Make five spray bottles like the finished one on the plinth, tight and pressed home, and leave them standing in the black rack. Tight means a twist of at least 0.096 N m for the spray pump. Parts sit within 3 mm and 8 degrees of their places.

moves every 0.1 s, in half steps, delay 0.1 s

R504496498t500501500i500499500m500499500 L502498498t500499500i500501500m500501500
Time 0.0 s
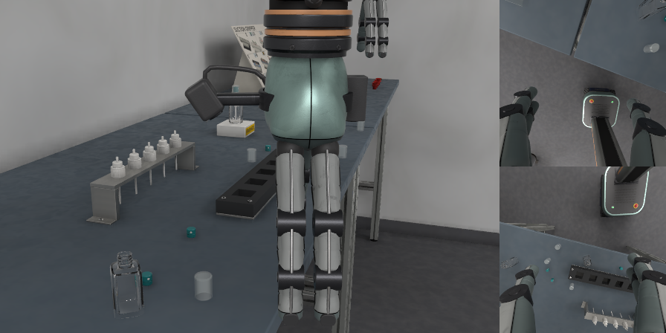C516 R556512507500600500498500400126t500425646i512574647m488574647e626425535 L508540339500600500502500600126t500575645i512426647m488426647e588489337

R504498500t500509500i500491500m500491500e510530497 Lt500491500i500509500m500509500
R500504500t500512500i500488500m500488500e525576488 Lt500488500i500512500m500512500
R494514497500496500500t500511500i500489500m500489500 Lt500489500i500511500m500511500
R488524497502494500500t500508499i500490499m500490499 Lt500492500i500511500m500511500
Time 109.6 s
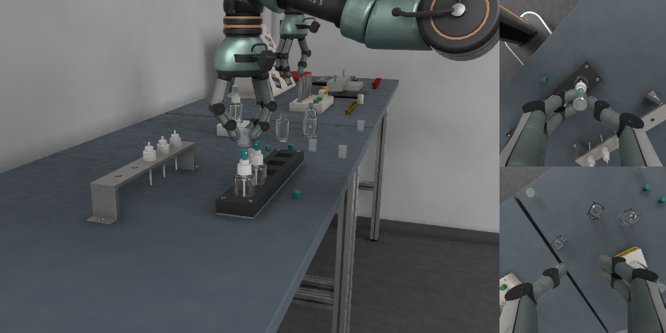C516 R529534608500600500430500428045t500468645i512530646m488530647e597485567 L496542453500600500411500455010t500513645i512486646m488486646e565498415

L502510498
L502510498
L502510500
L502510500
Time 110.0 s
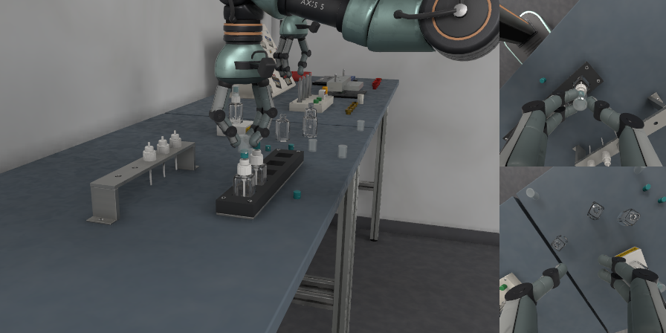C516 R529534608500600500430500428045t500468645i512530646m488530647e597485567 L496545453500600500411500455010t500513645i512486646m488486646e565498415

L502510498
L502510498
L500508498
L500508498
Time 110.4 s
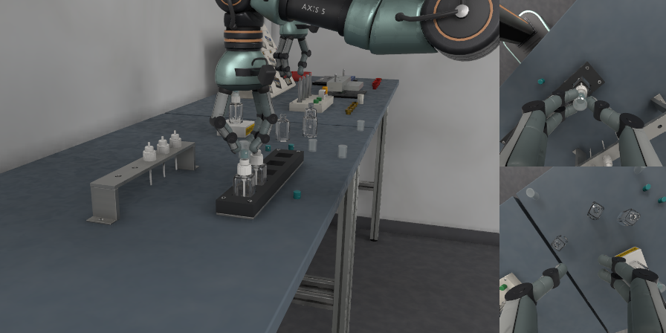C516 R529534608500600500430500428045t500468645i512530646m488530647e597485567 L496547453500600500410500455010t500513645i512486646m488486646e566498415

L502510498
L502510498
hold
hold
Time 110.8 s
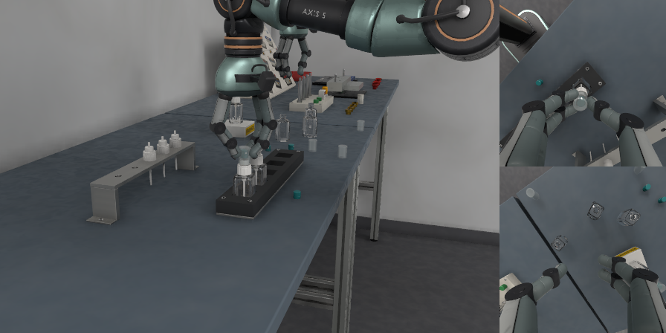C516 R529534608500600500430500428045t500468645i512530646m488530647e597485567 L496549453500600500410500455010t500513645i512486646m488486646e566498415

L502504500
L500508500t500482492i500515494m500515494
L500510498t500481491i500516493m500516493
L502514498
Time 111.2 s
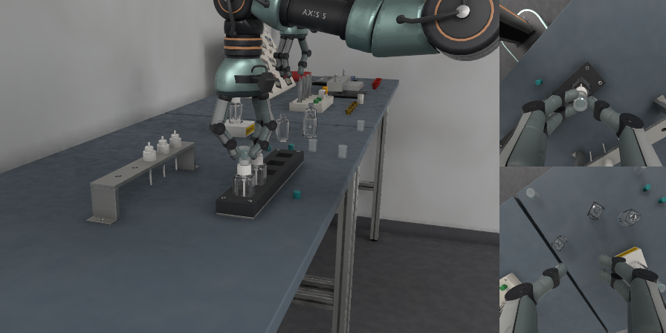C516 R529534608500600500430500428045t500468645i512530646m488530647e597485567 L496550453499600500410500455009t500513645i512486646m488487646e566498416

L502516498
L502518498
L502518496
L502514496500500498500t500479490i500514495m500514495
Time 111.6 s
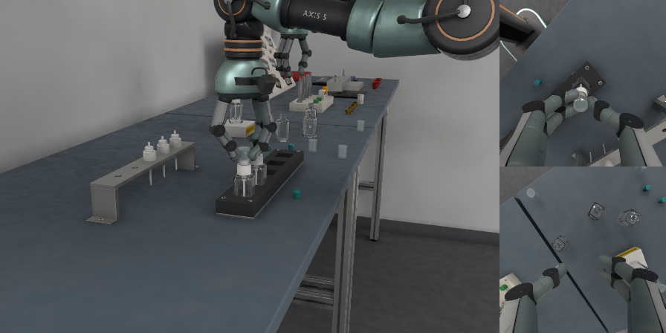C516 R529534608500600500430500428045t500468645i512530646m488530647e597485567 L496550453499600500410499455008t500513645i512487645m488488645e566498416

L502504496
L502492496
L502488496
L502488498
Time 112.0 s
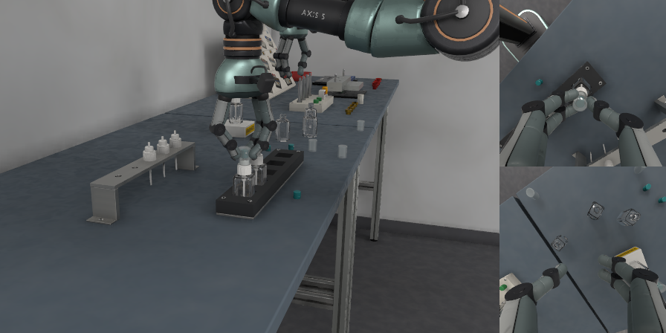C516 R529534608500600500430500428045t500468645i512530646m488530647e597485567 L496550453500600500410500456009t500512645i512486646m488487646e566498416

Lt500481490i500516493m500515493
L504494498
L502496498
hold
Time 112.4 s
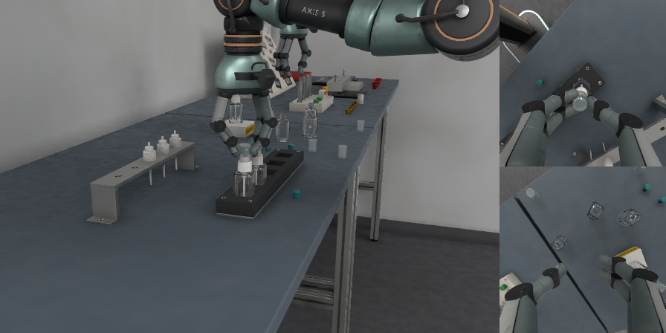C516 R529534608500600500430500428045t500468645i512530646m488530647e597485567 L496548453500600500410500455009t500512645i512486646m488487645e566498415

L500498500
hold
hold
L502504498t500485493i500512496m500511496
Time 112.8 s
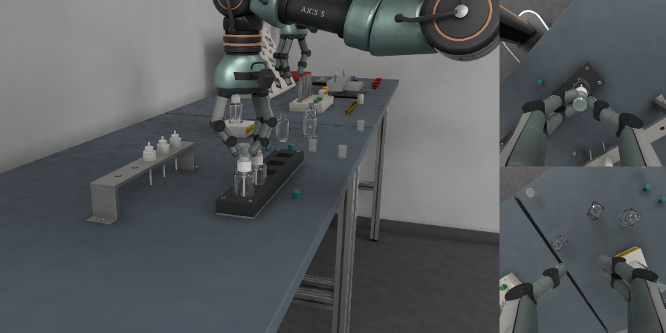C516 R529534608500600500430500428045t500468645i512530646m488530647e597485567 L496548453500600500410500456009t500512645i512486646m488487645e566498415

L502508498t500495498i500504499m500504499
L502506498t500501500i500499500m500499500
Lt500502500i500498500m500498500
Lt500503500i500497500m500497500
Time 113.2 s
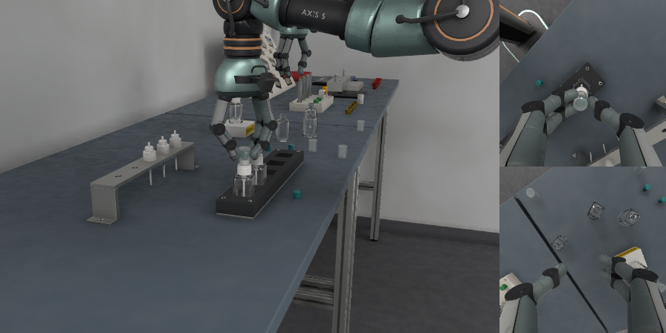C516 R529534608500600500430500428045t500468645i512530646m488530647e597485567 L496550453500600500410500456012t500514645i512485646m488485646e566498415

Lt500503500i500496500m500496500
Lt500507500i500494500m500493500
Li500496500
Lt500504500m500497501
